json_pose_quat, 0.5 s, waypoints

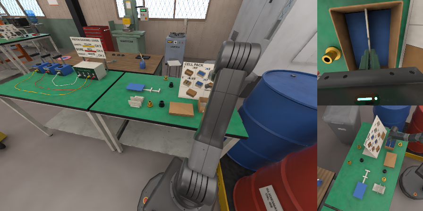R 628 80 58, 0 0 -100, 90 43 0, 3. Base. Camera -102 50 602, 58 44 -68, 60 -80 0
{"arm": {"position": [0.628, 0.080, 0.058], "rotation": [0.001, -0.534, -0.845, -0.002], "gripper": 0.003}, "base": [0.000, 0.000, 0.000]}

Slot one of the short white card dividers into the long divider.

{"arm": {"position": [0.628, 0.080, 0.057], "gripper": 0.016}}
